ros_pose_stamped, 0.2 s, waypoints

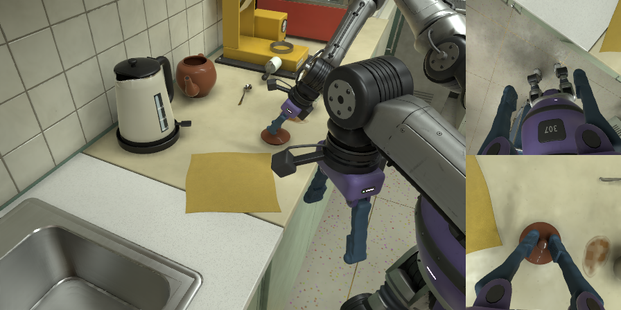R 302 -538 41, 33 -38 -86, -75 -67 0, 18. L 443 -40 224, 0 0 -100, 0 -100 0, 100. Camera 687 244 623, -25 -74 -62, -95 31 0
right_pose: {position: {x: 0.3021, y: -0.5385, z: 0.0412}, orientation: {x: 0.882, y: -0.394, z: 0.237, w: 0.107}}
right_gripper: {position: 0.0177}
left_pose: {position: {x: 0.4432, y: -0.0404, z: 0.2241}, orientation: {x: -1.000, y: 0.000, z: 0.000, w: 0.000}}
left_gripper: {position: 0.1000}

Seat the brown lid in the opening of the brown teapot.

right_pose: {position: {x: 0.3032, y: -0.5405, z: 0.0482}, orientation: {x: 0.882, y: -0.394, z: 0.237, w: 0.107}}
right_gripper: {position: 0.0004}
